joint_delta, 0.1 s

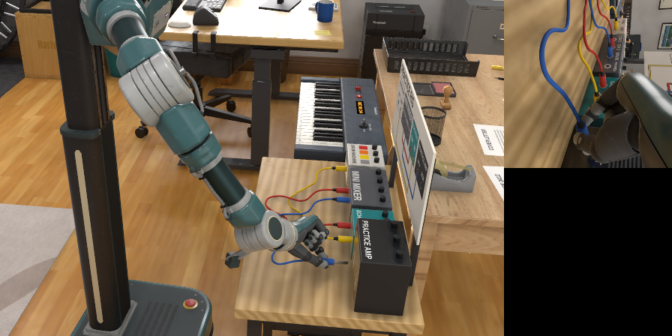R joints 71 57 -132 70 -145 -40 159, 537 -308 42, 70 12 -70, -10 99 7, 2, tips 15 35 125, 16 59 126, 7 45 63, -10 43 57, -22 42 51. Torso joints 787. Base. Camera 553 -1352 832, -14 86 -49, 98 17 2

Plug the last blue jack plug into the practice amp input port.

R503487496483500497515498t500509498i501491497m500500500r500500500l500500500 B500500500
